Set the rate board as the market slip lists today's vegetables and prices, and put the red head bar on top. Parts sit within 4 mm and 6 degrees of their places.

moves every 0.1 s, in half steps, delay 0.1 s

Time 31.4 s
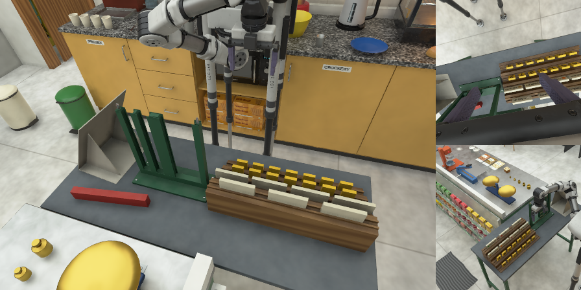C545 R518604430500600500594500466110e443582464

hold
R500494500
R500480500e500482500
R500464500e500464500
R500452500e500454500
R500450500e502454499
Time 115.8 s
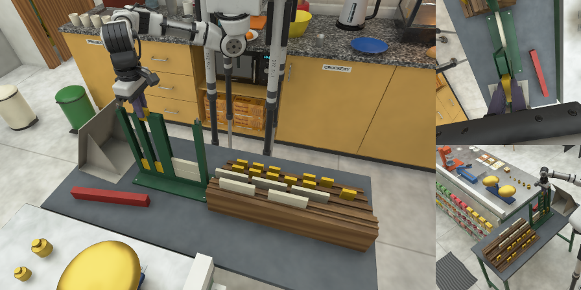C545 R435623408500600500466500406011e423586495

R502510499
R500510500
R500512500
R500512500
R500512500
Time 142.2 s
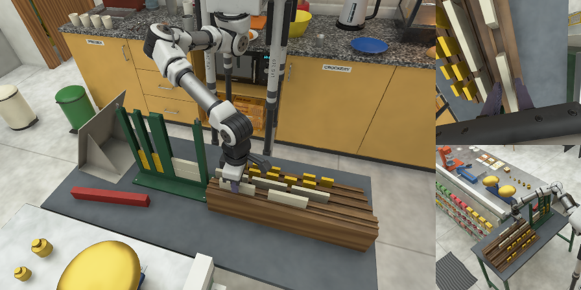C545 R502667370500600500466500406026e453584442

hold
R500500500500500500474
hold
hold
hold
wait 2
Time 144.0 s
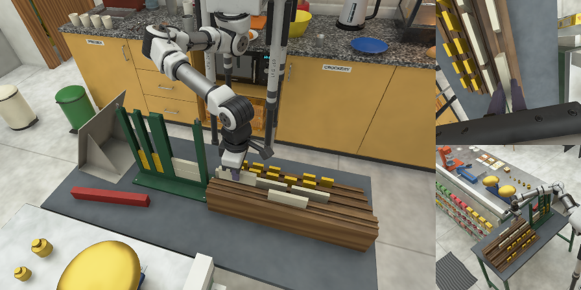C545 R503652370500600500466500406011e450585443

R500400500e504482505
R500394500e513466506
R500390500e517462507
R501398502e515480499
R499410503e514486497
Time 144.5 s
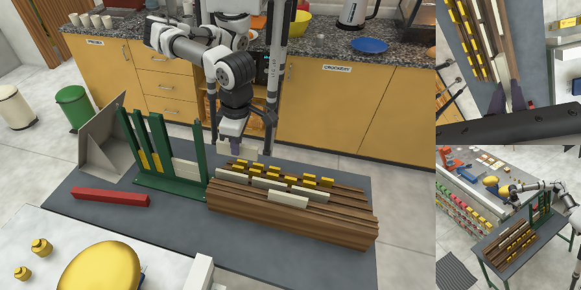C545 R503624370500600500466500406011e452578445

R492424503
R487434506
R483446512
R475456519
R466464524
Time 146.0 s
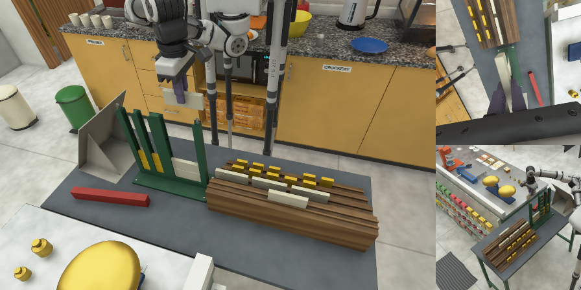C545 R468601394500600500466500406011e436572472

R469524521
R477534514
R484540510
R491542505
R496538501
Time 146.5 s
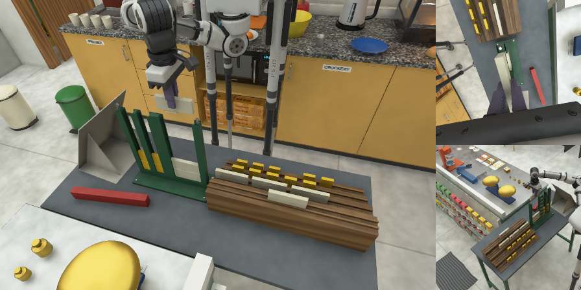C545 R462609399500600500466500406011e430577479

R498526501
R499516503
hold
hold
hold
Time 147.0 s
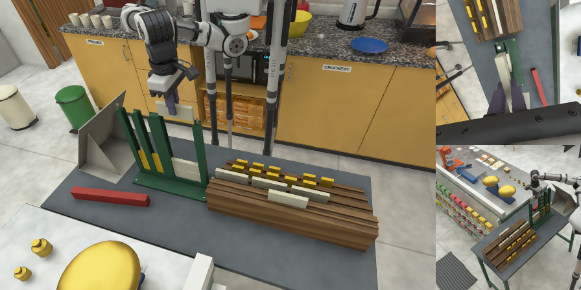C545 R461615399500600500466500406011e429580480

R497502499
R496506499
R497510499
R500512500
R500512500
R500512500
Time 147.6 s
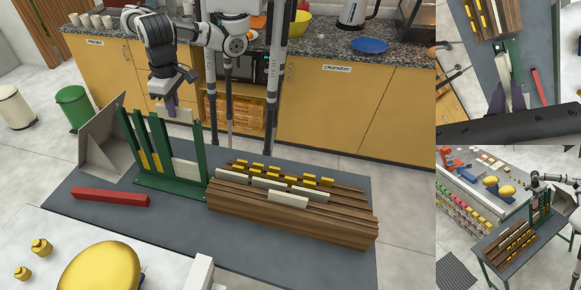C545 R461617399500600500466500406011e428581480

R500512500
R500510500
R499512498
R499512498
R499512498
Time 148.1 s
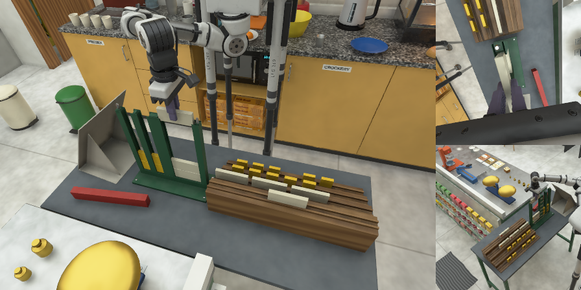C545 R461620399500600501466501406011e428582480

R499512498
R499512498
R499512498
R500512500
R498512501
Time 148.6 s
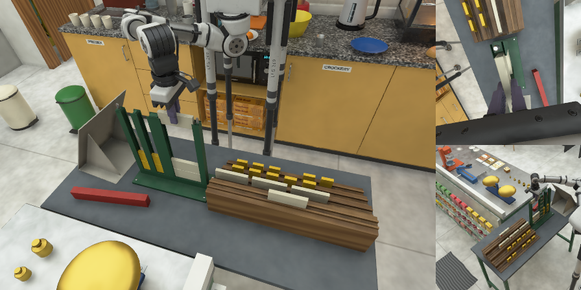C545 R461623399500600500466500406011e427584480

R498512501
R498512501
R497512499
R499512498
R500512500
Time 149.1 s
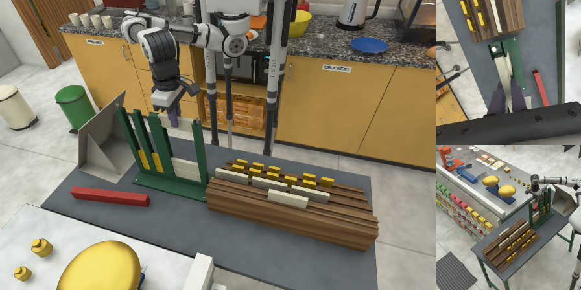C545 R461626399500600500466500406011e426585480

R500512500
R498512501
R498512501
R498512501
R500512500
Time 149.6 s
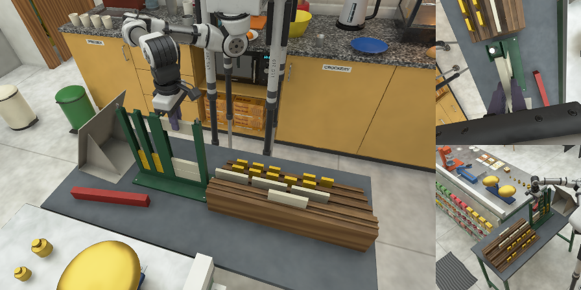C545 R461629399500600500466500406011e426587481

R500512500
R498512501
R498512501
R498512501
R498512501
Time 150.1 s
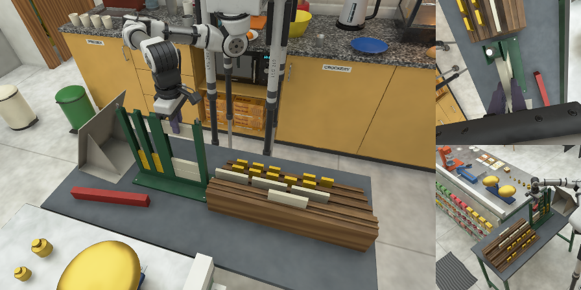C545 R461632399500600500466500406011e425588481

R498512501
R498512501
R498508501
hold
hold
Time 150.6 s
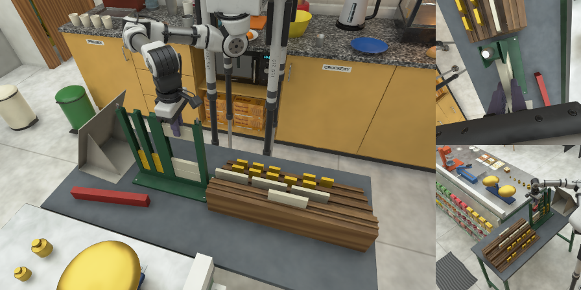C545 R461635399500600500466500406011e425589481

R498500501500500500515
hold
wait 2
R500500500
hold
hold
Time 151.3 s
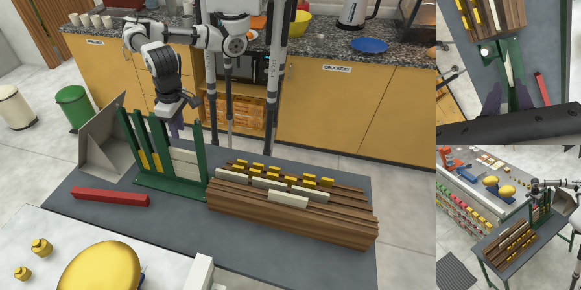C545 R461635399500600500466500406026e425589481

R500494500
R501486502
R500472500
R500460500
R500446500
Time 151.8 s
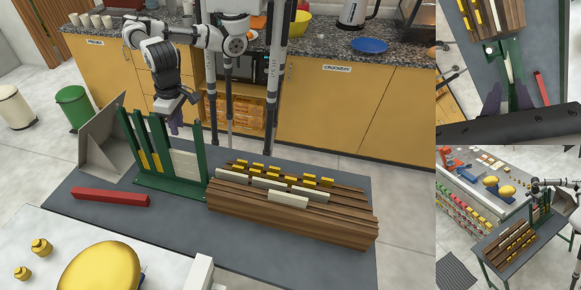C545 R461631399500600500466500406026e425588481

R500440500
R502444499
R502454499
R502468499
R500480500
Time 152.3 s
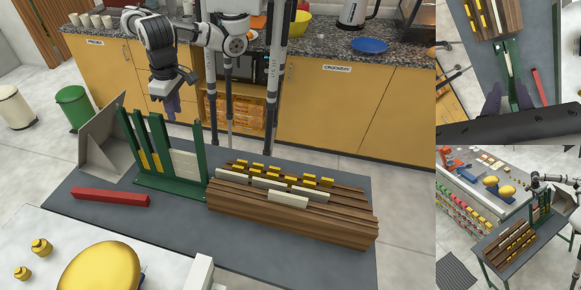C545 R461617399500600500466500406026e428581480

R500490500
hold
hold
hold
R504498499
R509494497
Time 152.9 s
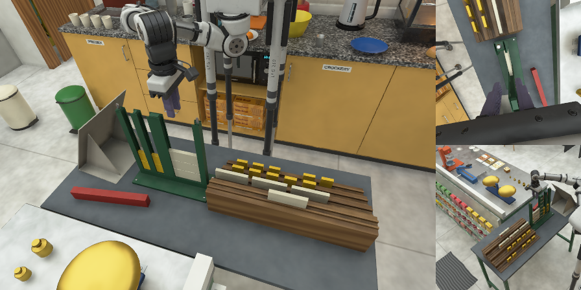C545 R461615399500600500466500406026e428580480

R519490494
R531486492
R545484489
R558486489
R570492489
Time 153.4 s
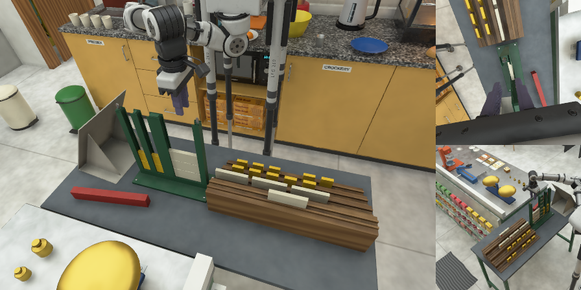C545 R469612397500600500466500406026e431578476

R582498487
R592502486
R598504484
R599510486
R594520489
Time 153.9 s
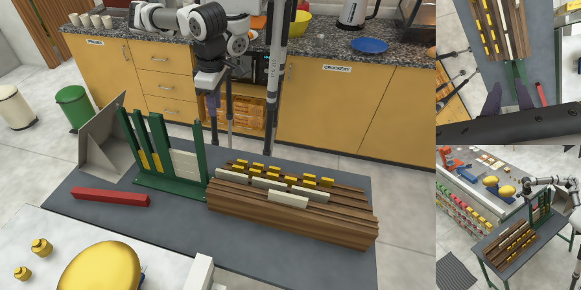C545 R492612393500600500466500406026e438574465

R586532492e526524445
R582542493e523534444
R580554498
R579562503
R582568504
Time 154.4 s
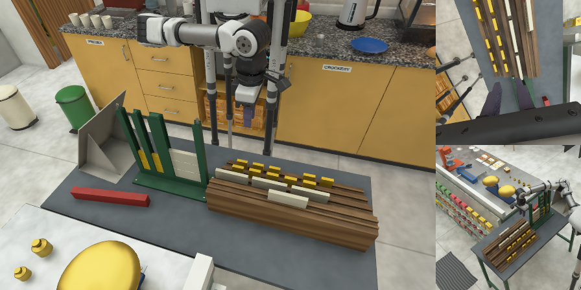C545 R515623392500600500466500406026e446578451

R583572502
R585576501
R583576502
R582576504
R581574502
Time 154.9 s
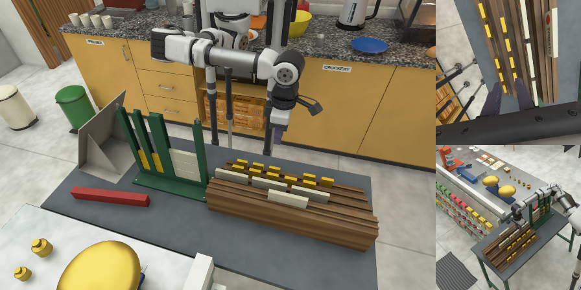C545 R537642393500600500466500406026e457584438

R582572500
R582574500
R574572500
R564568502
R553570501
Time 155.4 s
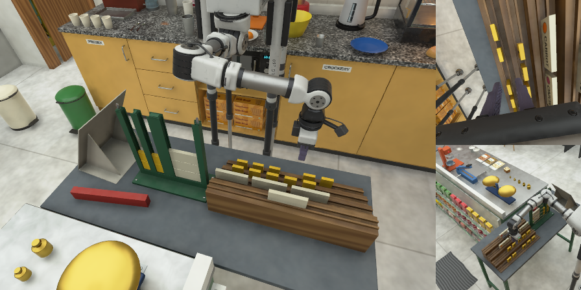C545 R558662393500600501466500406026e473592426

R542574500
R530572501
R519564500
R510554499
R504546501
